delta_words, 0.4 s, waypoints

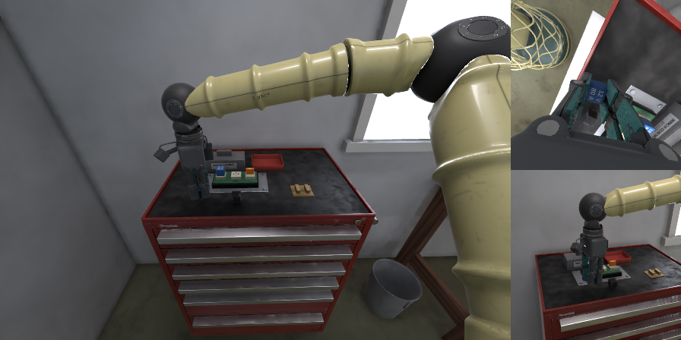R -156 330 431, 0 100 0, -23 0 97, 27. Camera 416, 0 53 85, 100 0 0

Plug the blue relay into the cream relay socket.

R right 69 up 30 away 115 cw 9 close 27
